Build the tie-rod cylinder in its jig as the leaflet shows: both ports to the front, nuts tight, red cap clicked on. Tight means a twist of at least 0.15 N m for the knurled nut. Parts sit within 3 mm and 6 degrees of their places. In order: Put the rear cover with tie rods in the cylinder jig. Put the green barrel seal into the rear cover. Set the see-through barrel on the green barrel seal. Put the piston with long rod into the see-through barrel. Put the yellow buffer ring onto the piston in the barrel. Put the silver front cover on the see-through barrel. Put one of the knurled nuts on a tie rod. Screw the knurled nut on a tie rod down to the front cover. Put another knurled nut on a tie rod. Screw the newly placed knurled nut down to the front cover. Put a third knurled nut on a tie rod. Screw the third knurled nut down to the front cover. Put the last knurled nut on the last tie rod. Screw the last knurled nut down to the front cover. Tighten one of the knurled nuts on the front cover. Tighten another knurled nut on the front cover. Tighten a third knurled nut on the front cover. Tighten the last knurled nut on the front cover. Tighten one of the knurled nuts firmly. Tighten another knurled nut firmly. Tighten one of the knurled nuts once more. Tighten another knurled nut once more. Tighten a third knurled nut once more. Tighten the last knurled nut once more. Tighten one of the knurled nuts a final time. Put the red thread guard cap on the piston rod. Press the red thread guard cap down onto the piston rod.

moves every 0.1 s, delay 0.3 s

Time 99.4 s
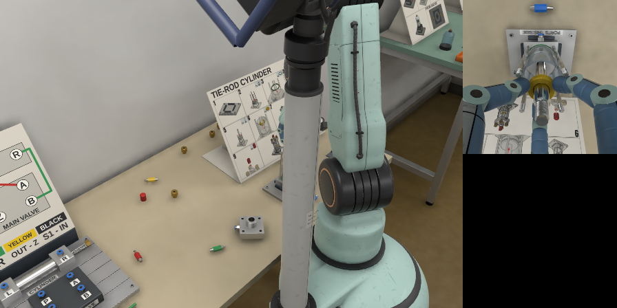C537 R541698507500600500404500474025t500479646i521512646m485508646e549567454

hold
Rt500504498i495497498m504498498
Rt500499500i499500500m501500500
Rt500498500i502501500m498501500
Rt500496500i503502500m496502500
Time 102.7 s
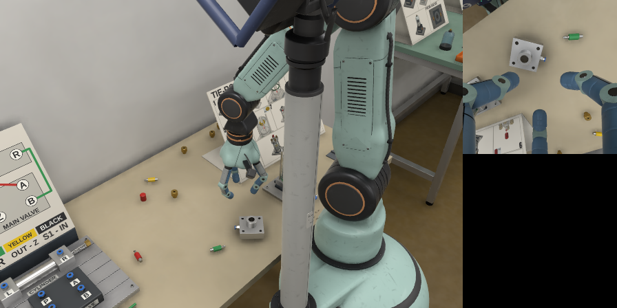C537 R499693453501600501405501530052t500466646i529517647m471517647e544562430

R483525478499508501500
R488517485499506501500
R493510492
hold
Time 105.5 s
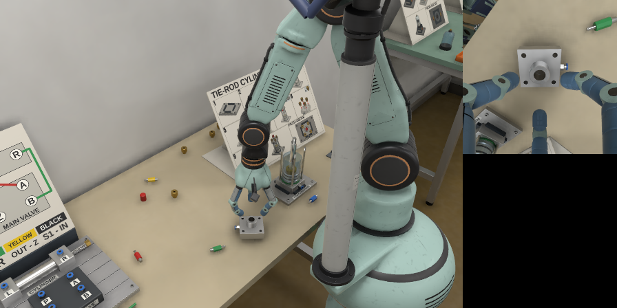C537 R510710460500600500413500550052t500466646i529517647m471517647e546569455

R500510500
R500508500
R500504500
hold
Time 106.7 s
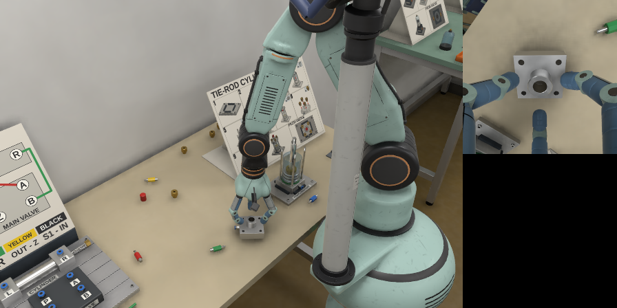C537 R510720460500600500413500549052t500466646i529517647m471517647e536574458

hold
hold
Rt500505500i496497500m504498500
hold
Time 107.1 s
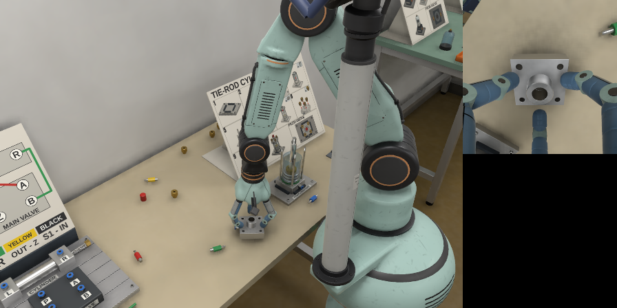C537 R510722460500600500413500549052t500466646i529517647m471517647e534576458

Rt500505500i496498500m504498500
Rt500505500i496498500m504498500
Rt500505500i496498500m504498500
Rt500505500i496498500m504498500
Rt500505500i496498500m504498500
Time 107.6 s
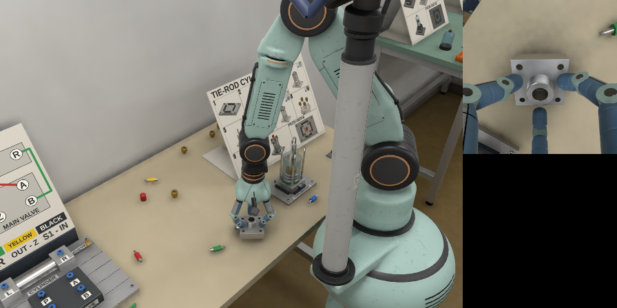C537 R510722460500600500413500549042t500471646i525515646m475515647e534576458

Rt500505500i496498500m504497500
Rt500500501i496497500m504497500
Rt500499500i500499500m504497500
Rm504498500
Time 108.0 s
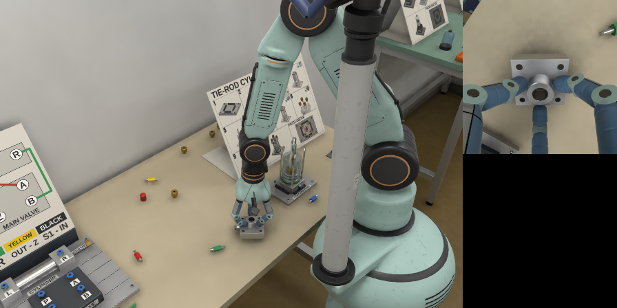C537 R510722460500600500413500549031t500477647i521512647m479512647e534576458

Rm505498500
Rm505498500
Rt500504499i496498499m503498499
Rt500509497i489494496m509495495
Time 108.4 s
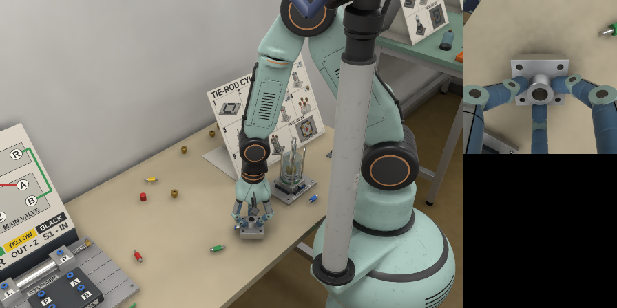C537 R510722460500600500413500549028t500476647i521512647m484509647e534576458

Rt500511495i486492493m512493492
Rt500512495i485491493m514492492
R500498500t500511495
R500492500500498500500
R501485501500494500500
R503476504500486500500m513493493
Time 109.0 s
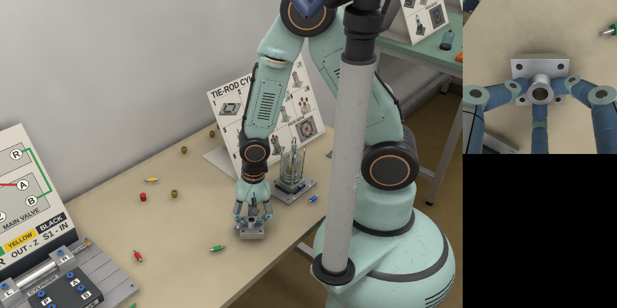C537 R510722460500600500413500549023t500479646i519511646m486508646e534576458

R506468507500477500500t500511495i485491492m514493492
R508462511500470500500t500513494i483489490m516492490
R509459514500466499500t500515493i481488489m518490489
R510459516500464499500i480488488
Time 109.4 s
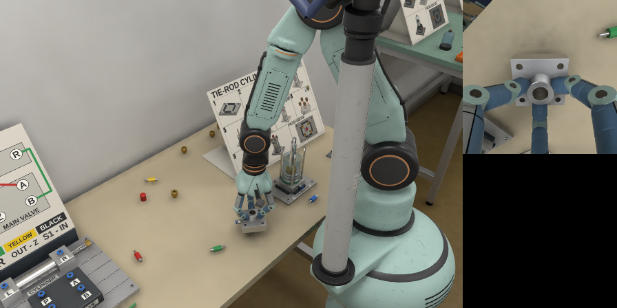C537 R511712462500600500405500530023t500479646i519511647m486508646e545570456

R510458517500463500500
R511459516500464500500
R512458517501464499500
R513460518501464499500
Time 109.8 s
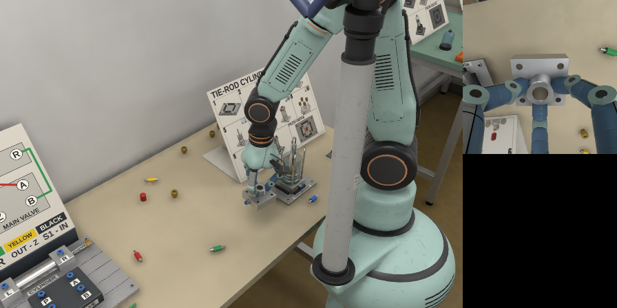C537 R515695469499600500403499478023t500479646i519511646m487507646e565563452

R514461521500464499500
R517466525500464499500
R518472527501466499500
R519481529501468499500
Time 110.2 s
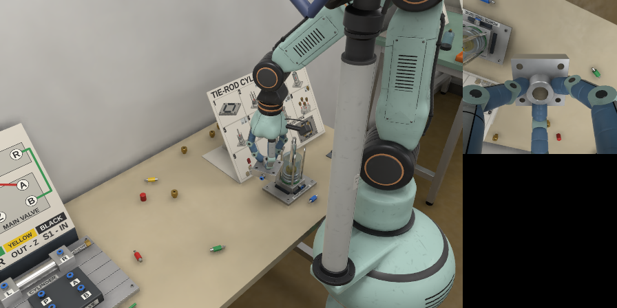C537 R521677476499600499428499430023t500479646i519511646m487507646e582560446

R520490530501469499500
R522498534501468499500
R524503535501466499500t500516493i481487489m518492490
R522507531500469499500
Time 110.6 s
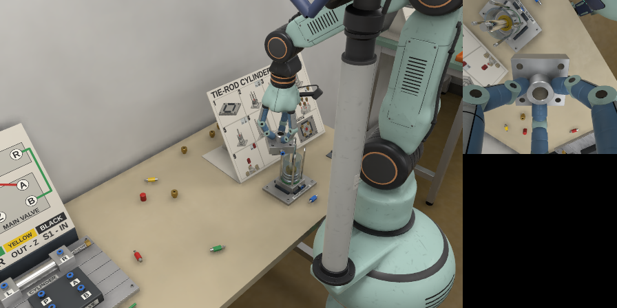C537 R529669488500600500469499405023t500479646i519511646m487507646e586560441

R519508527501473499500
R513508520501481500500
R509506513501488500500
R505503507501493499500
